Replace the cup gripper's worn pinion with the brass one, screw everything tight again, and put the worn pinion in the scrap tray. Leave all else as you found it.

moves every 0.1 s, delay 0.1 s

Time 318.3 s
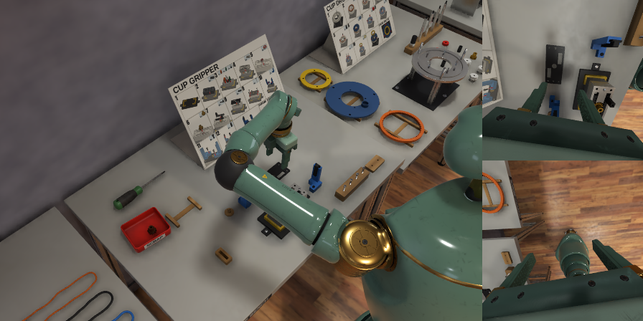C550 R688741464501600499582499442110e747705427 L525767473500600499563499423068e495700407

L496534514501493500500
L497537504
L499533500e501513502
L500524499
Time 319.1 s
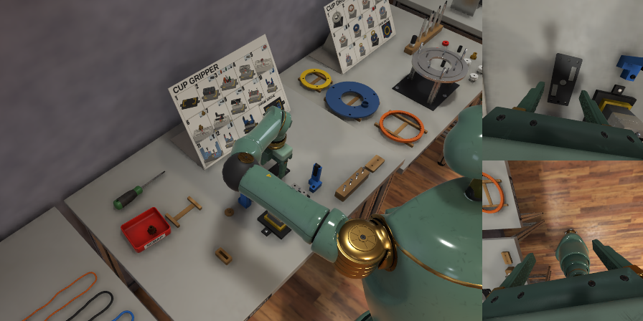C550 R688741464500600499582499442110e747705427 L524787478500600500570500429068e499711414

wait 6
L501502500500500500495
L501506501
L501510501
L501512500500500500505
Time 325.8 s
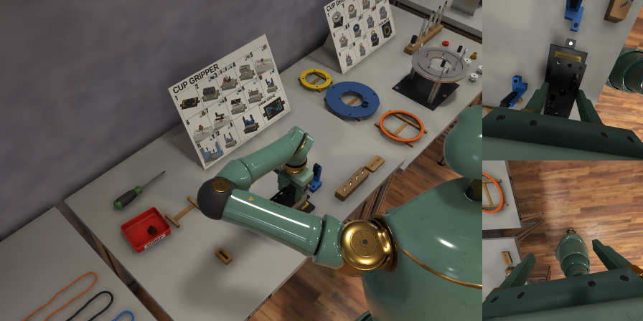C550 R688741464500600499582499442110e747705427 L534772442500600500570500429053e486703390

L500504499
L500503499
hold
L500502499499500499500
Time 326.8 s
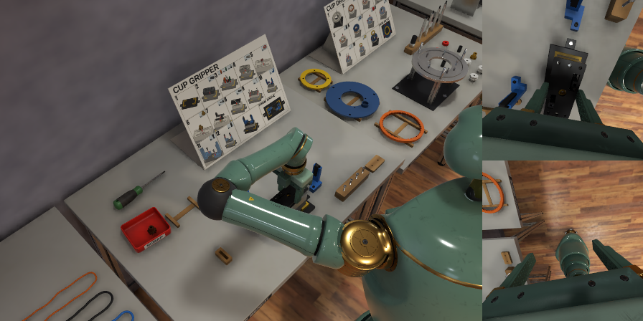C550 R688741464500600499582499442110e747705427 L534773442500600499570500429053e486704390

L500501498
hold
L501501499
L502501499
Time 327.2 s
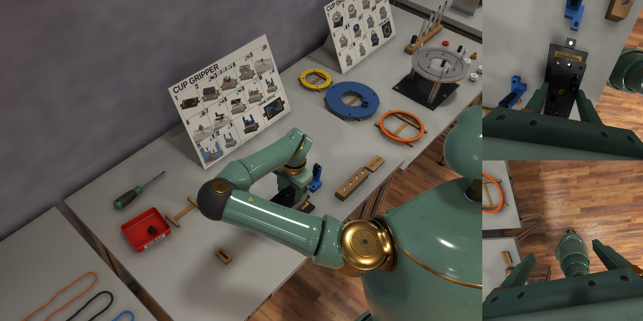C550 R688741464500600499582499442110e747705427 L534773442500600500570499429053e486704390

L502501500
L501501501
L500501501
L499501501
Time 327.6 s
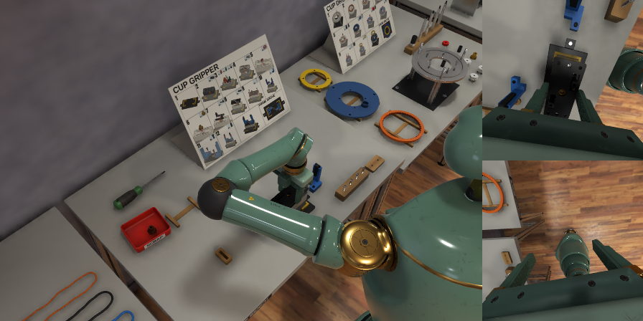C550 R688741464500600499582499442110e747705427 L534773442500600499570499429053e486704390

hold
L498501500
L498501499
hold
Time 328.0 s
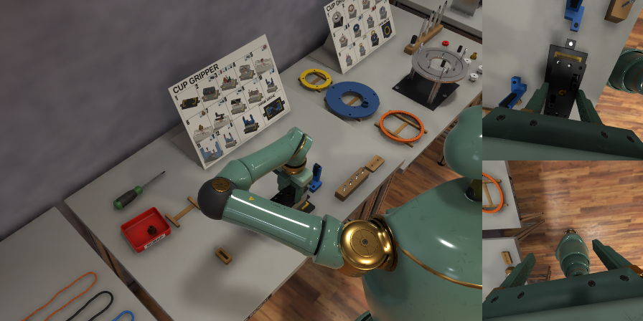C550 R688741464500600499582499442110e747705427 L534773442500600499570499429053e486704390

L500502499
L501502499
L501502498
hold
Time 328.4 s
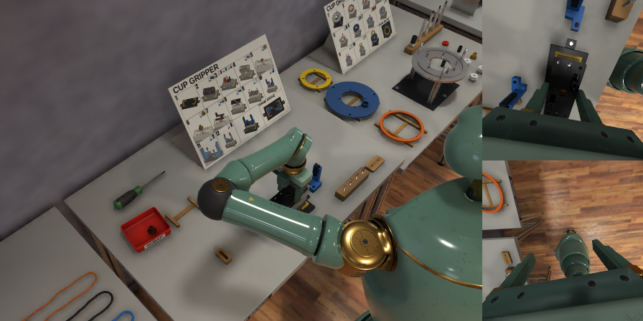C550 R688741464500600499582499442110e747705427 L534773442500600499570500429053e486704390

hold
hold
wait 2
L500501499
L499501498
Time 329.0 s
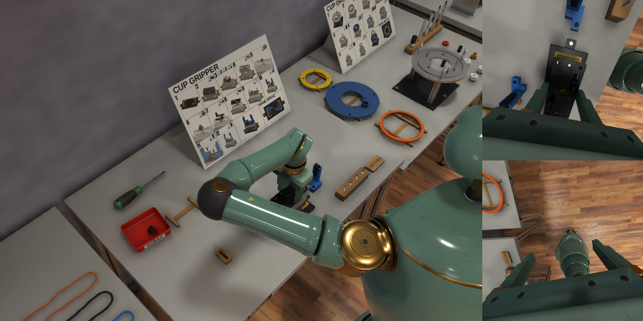C550 R688741464500600499582499442110e747705427 L534773442500600500570500429053e486704390

hold
L500501498
L501501498
L502502498
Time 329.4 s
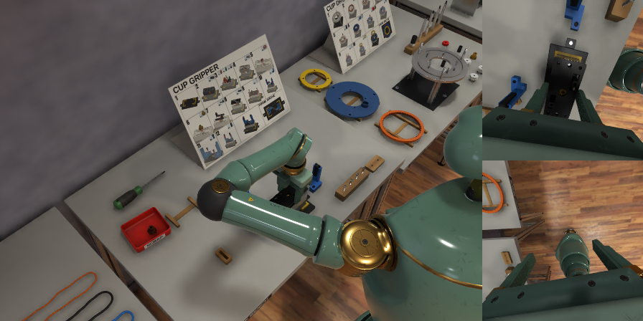C550 R688741464500600499582499442110e747705427 L534773442500600500570499429053e486704390

L502502499
L502502500e501496502
L502501502e502497504
L500502502
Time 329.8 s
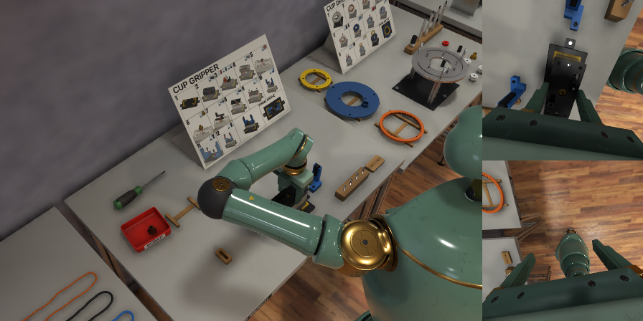C550 R688741464500600499582499442110e747704427 L534773442500600499570499429053e486703390

hold
L498502500
hold
L498502499
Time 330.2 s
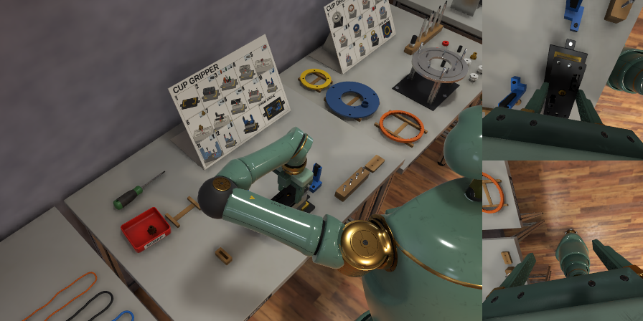C550 R688741464500600499582499442110e747705427 L534773442500600499570499429053e486703391

L497502498
L499502498
hold
L501502499
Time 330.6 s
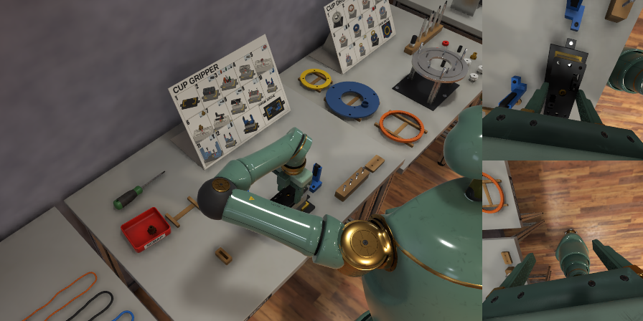C550 R688741464500600499582499442110e747705427 L534773442500600500570499429053e486703390

L501503499
hold
L500503499
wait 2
L500501499
L500499499
L500494499
L500490499
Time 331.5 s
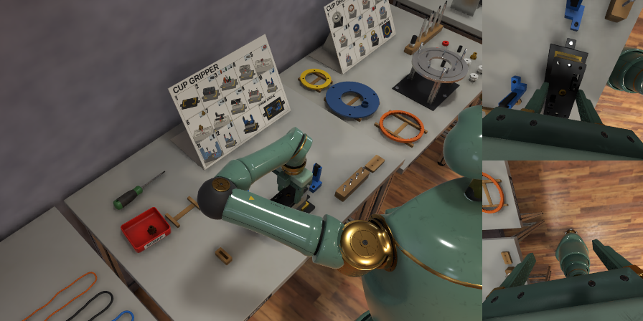C550 R688741464500600499582499442110e747705427 L534773442500600499570499429053e486703390

L499488498
L498489498
L498493498
L498496498
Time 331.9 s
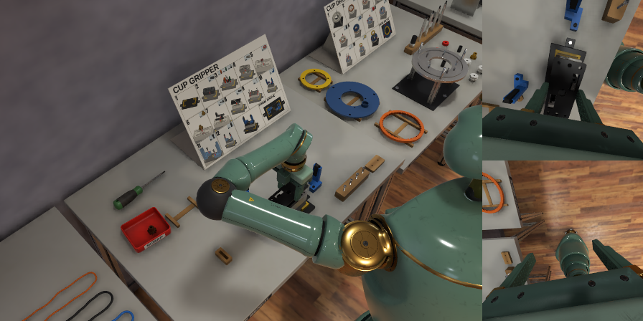C550 R688741464500600499582499442110e747705427 L533768441500600499570499429053e486702388

hold
L500499500
hold
hold
hold
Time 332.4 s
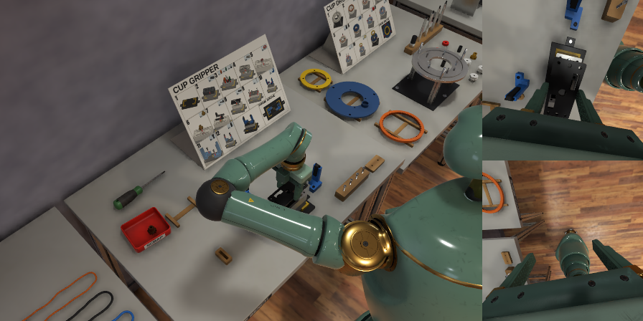C550 R688741464500600499582499442110e747705427 L533767441500600499570499429053e485701388

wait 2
L501501500
L502503500
L502505501
L502507500
L501506499
